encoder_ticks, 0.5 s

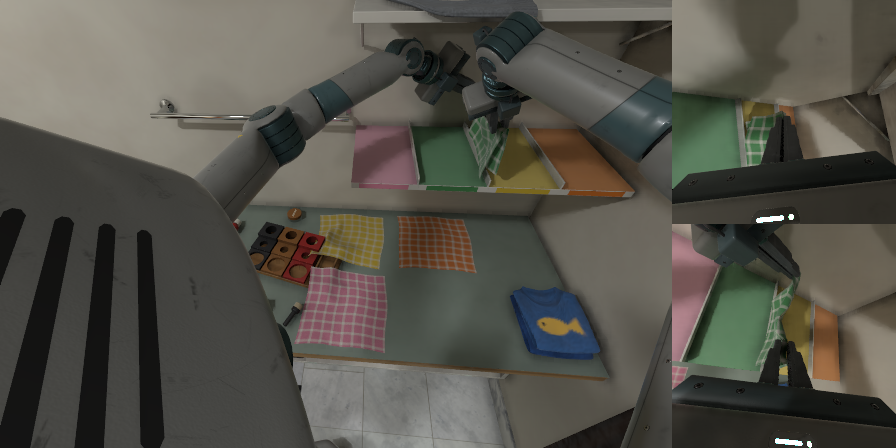R joints 108 10 -91 72 68 -79 27, 835 2 499, 67 -1 -74, 46 -79 42, 12. L joints 91 18 -70 47 89 -42 66, 988 94 500, 73 -53 -43, 23 -40 89, 2. Torso joints 755. Base. Camera 113 -82 834, 57 43 -71, 58 -82 -3
3278,2161,1016,2869,2826,1153,2350,12,3088,2257,1255,2578,3056,1570,2798,2,755,0,0,2048

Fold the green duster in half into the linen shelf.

3278,2166,1017,2878,2827,1149,2353,7,3087,2263,1252,2595,3049,1571,2814,1,755,2,1,2048
